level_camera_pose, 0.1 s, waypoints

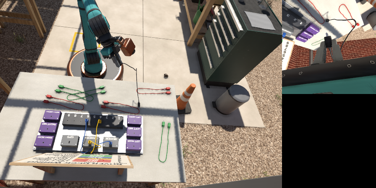R -19 727 636, 46 86 -23, 46 -1 89, 16. Camera 1889, 12 85 52, 99 -14 0
R495682409546586477546499589016

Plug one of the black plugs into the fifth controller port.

R485694393545578456570500571000
